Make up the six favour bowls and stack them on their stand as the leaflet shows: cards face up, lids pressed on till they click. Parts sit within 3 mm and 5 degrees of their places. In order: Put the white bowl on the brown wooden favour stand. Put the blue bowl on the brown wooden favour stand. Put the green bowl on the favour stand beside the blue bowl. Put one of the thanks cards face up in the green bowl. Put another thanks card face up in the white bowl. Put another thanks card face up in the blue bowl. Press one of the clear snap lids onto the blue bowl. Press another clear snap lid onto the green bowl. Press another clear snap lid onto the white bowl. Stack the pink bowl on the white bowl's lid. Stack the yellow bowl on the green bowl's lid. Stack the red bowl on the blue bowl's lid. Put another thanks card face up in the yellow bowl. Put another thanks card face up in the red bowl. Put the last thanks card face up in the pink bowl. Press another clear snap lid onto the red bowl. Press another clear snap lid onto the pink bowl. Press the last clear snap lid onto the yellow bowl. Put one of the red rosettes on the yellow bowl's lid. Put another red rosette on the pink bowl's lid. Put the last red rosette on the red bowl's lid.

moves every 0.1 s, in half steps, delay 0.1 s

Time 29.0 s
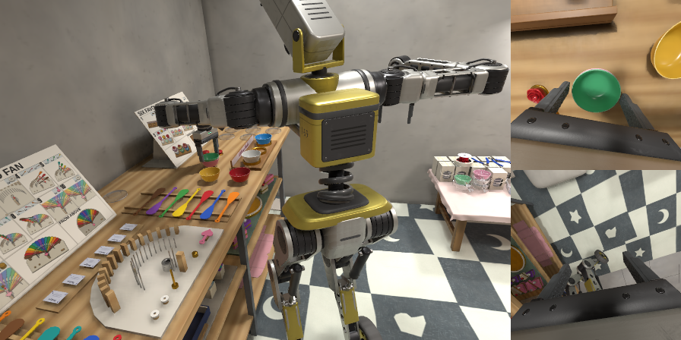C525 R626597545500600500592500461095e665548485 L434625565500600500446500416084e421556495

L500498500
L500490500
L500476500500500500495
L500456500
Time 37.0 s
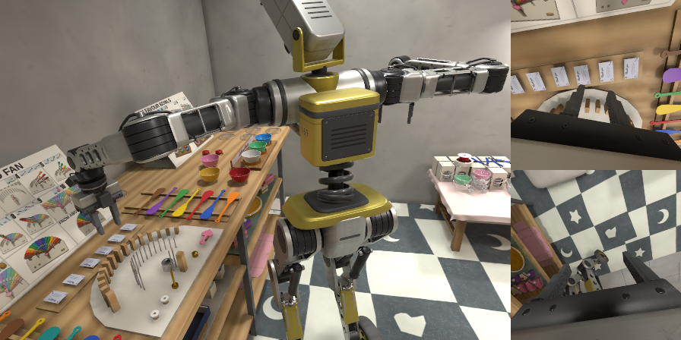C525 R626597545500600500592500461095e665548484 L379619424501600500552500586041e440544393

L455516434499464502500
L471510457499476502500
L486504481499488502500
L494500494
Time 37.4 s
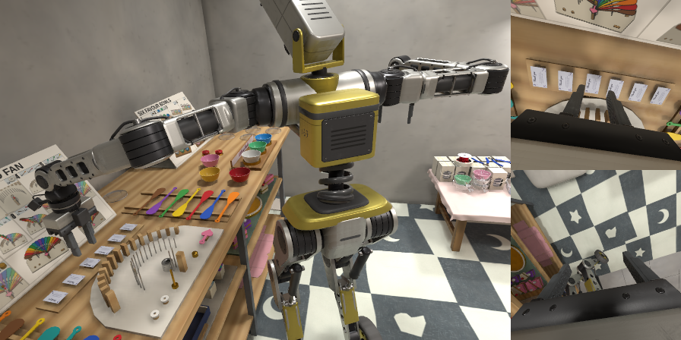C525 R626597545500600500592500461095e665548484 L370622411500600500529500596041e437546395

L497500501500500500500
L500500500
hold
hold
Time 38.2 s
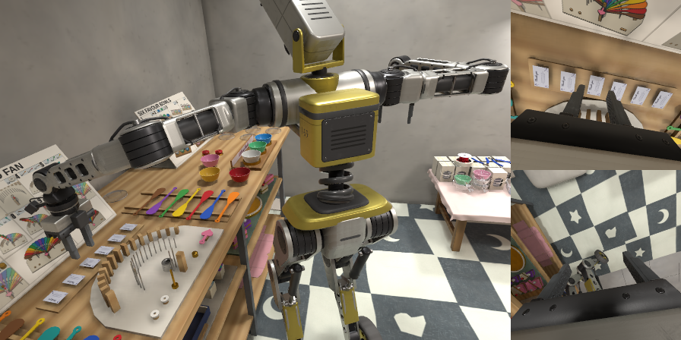C525 R626597545500600500592500461095e665548485 L371624411500600500528500596041e438547395

L507548500499498502500
L503542502e499524502
L502526501e496520502
L500512500
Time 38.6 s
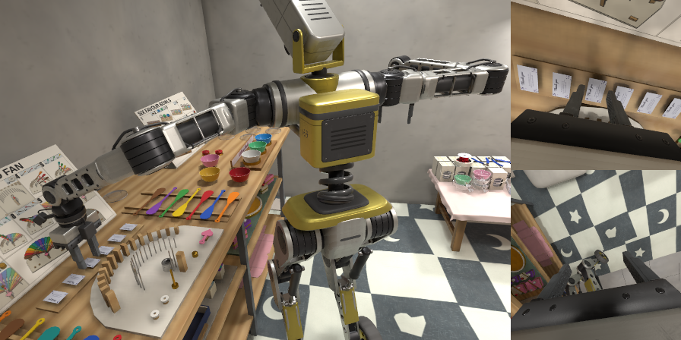C525 R626597545500600500592500461095e665549485 L372632411500600500527500596041e437551395

hold
hold
L500500500500500500503
hold
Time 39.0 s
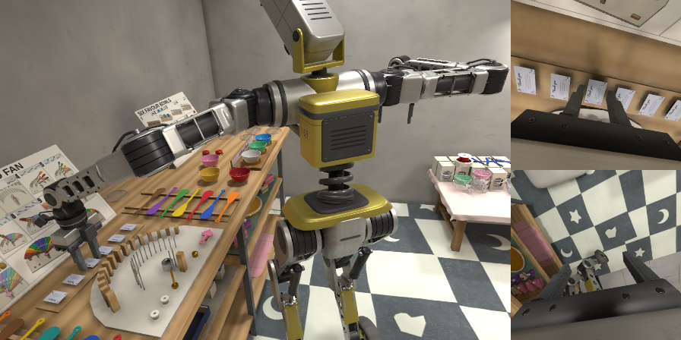C525 R626597545500600500592500461095e665548485 L372633411500600500527501596043e437551395

L500500500500500500484
hold
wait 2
L500498500500500500496
L500486500
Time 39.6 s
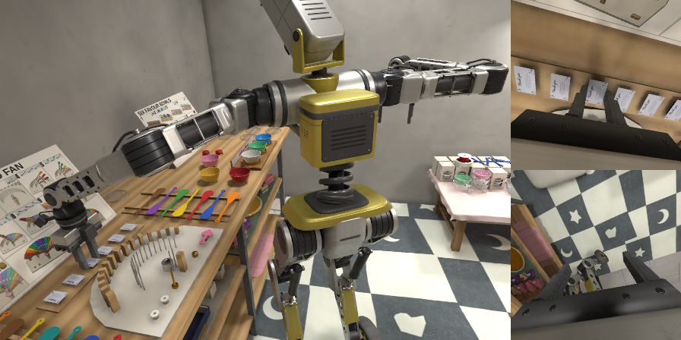C525 R626597545500600500592500461095e665548485 L372633411500600499527501596031e437551395

L500472500
L501464498
L501466498
L500480500
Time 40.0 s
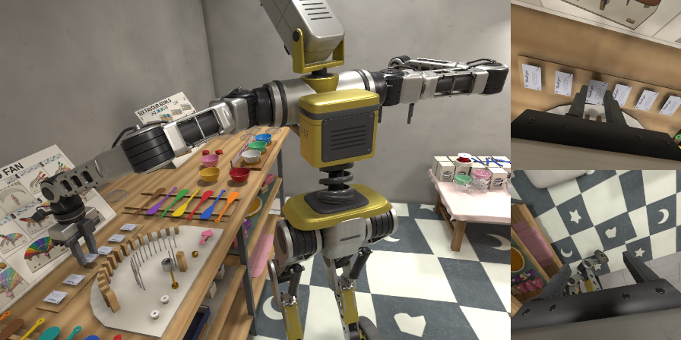C525 R626597545500600500592500461095e665548485 L372627411499600499527501596031e438547394

hold
hold
L502484504
L505466511500502500500
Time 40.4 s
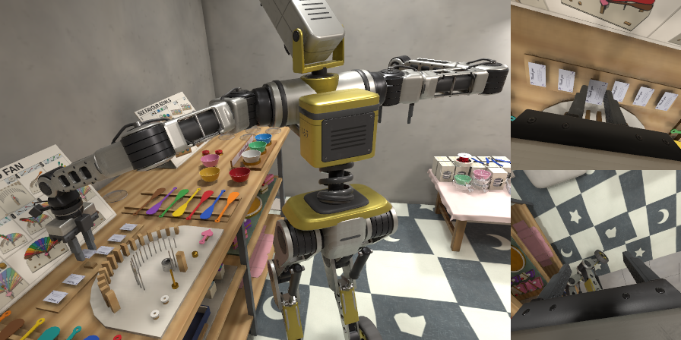C525 R626597545500600500592500461095e665548485 L372625411500600499527501596031e439546394

L521462533500508500500
L539470557501516498500e517484489
L552480577500520500500e515484491
L558490591500522500500e512490493
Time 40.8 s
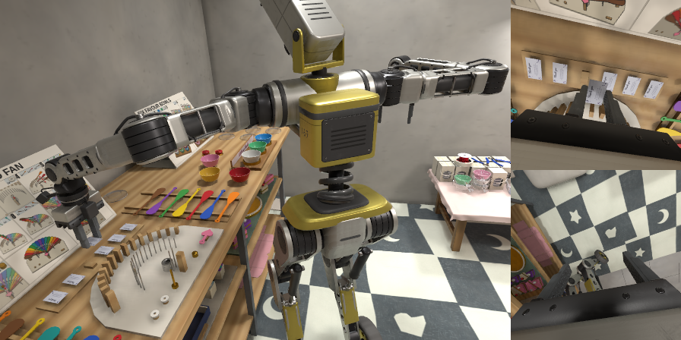C525 R626597545500600500592500461095e665549485 L378618420500600500534500594031e442542392

L561498596501524498500
L563500597501526498500
L563500597501526498500
L563498597501524498500e480500513
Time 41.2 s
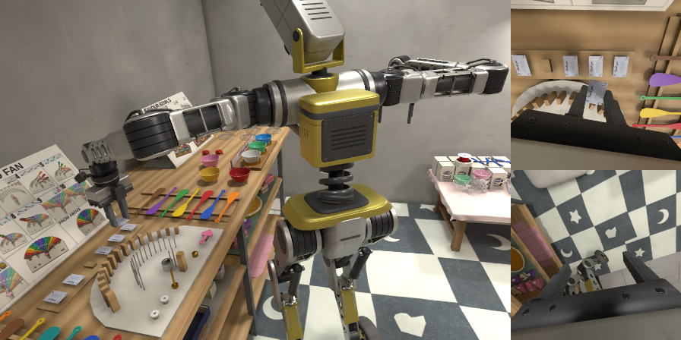C525 R626597545500600500592500461095e665548485 L391617440499600499551501586031e441540393

L561498596501524498500e470504521
L561500596500524500500e462506528
L561502596500524500500
L563502597501524498500
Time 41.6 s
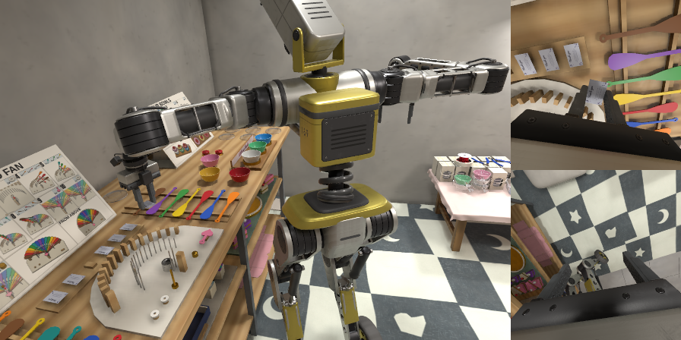C525 R626597545500600500592500461095e665549485 L405617460500600499565501576031e433541399

L561500596501526498500
L563502594500526500500
L564500595500524500500
L563500597501524498500
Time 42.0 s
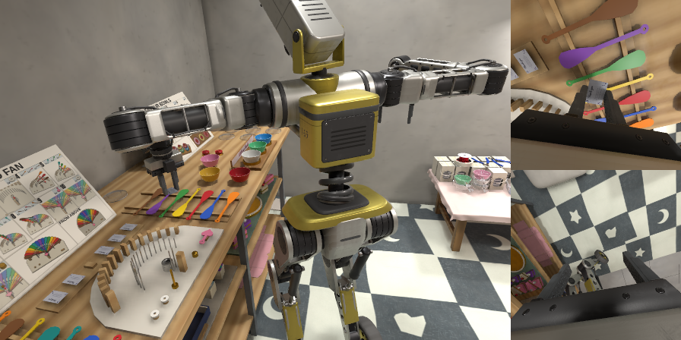C525 R626597545500600500592500461095e665549485 L418617480500600499578501562031e420543414

L561502596501524498500
L561502596500524500500
L561500596500524500500
L561500596503524499500
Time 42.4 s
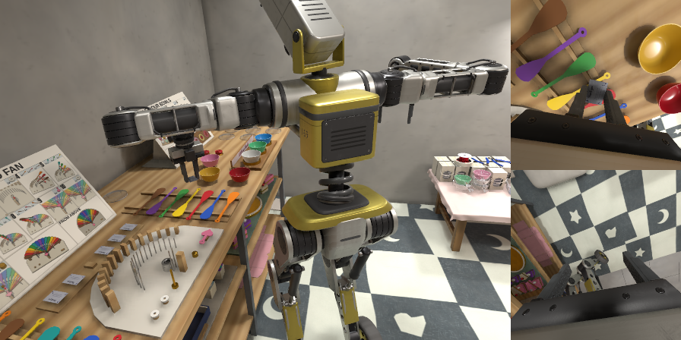C525 R626597545500600500592500461095e665549485 L432617501500600499588500548031e410548437

L561502596503524499500e482516625
L563502597500526500500
L563500597500526500500
L563500594501524498500
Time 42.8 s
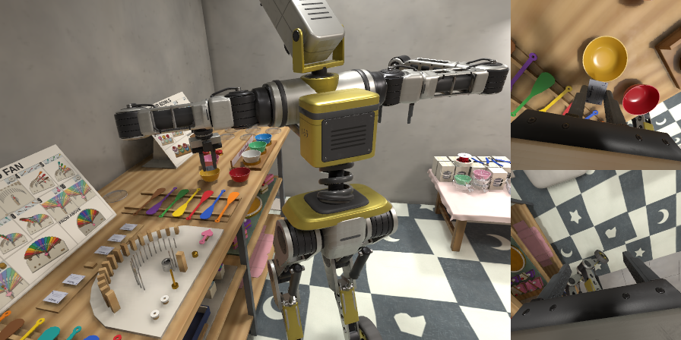C525 R626597545500600500592500461095e665548485 L445618521500600499595500530031e409551464

L561500596503524499500
L563500597502524501500
L563500597500524500500e544504608
L561500596501526498500e551500601
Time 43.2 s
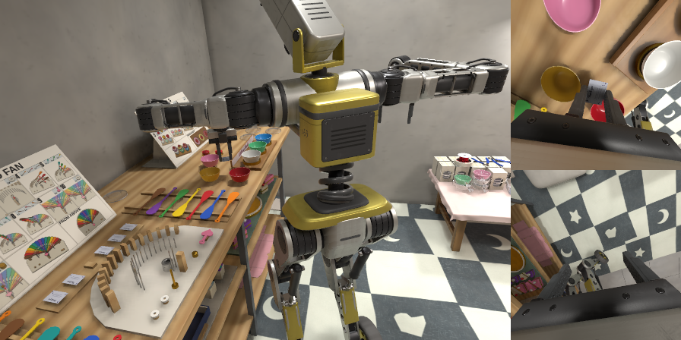C525 R626597545500600500592500461095e665548485 L459618541500600499599500513031e417554488

L561500596503526499500
L563502594502524501500
L564500595502524501500
L561500596501524498500
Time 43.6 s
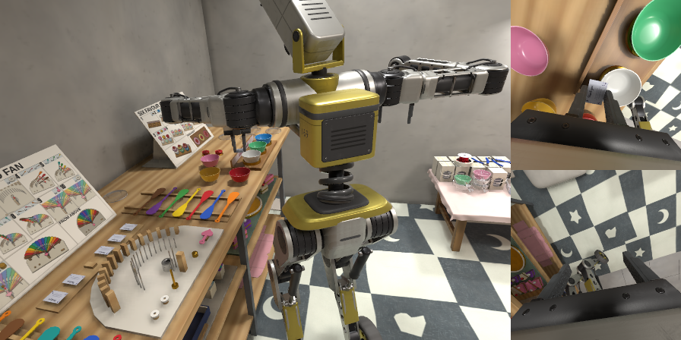C525 R626597545500600500592500461095e665548485 L473618561500600499600500495031e431554507

L560500595501524498500
L556502590503522499500
L544502567502518501500
L528500545502512501500
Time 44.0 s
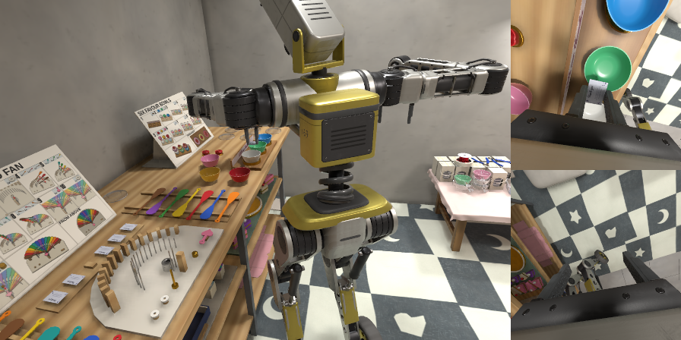C525 R626597545500600500592500461095e665548485 L486618580500600499598499478031e449555520

L512500522
hold
hold
hold
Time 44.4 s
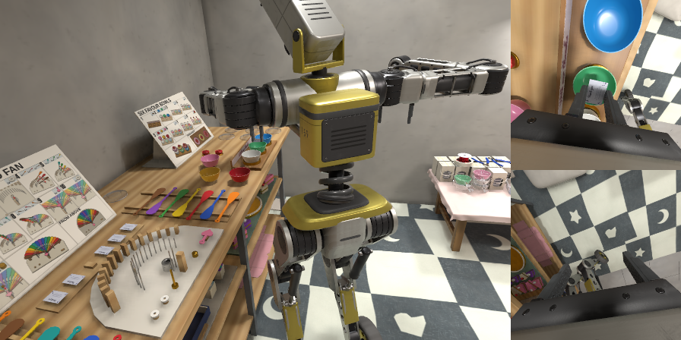C525 R626597545500600500592500461095e665548485 L488618584500600500597500474031e453555522

hold
L496512499
L494524498500502500500
L496542499
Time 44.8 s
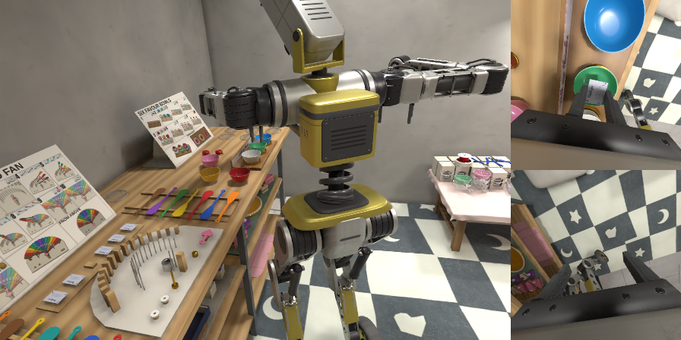C525 R626597545500600500592500461095e665548485 L487621584500600500597500474031e453557522

L499552502
L500546500
L500530500
hold
